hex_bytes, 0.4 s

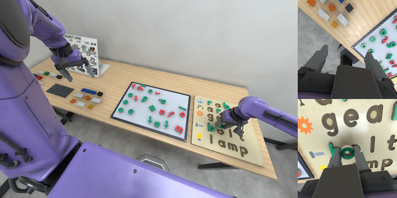R 418 553 214, 0 100 1, 96 1 -27, 36. L -337 334 382, 0 100 0, 96 0 28, 94. Base. Camera 604, 0 81 59, 100 0 0

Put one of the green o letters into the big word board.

7AE85D8D3800800800A67800800800800800800000800800800
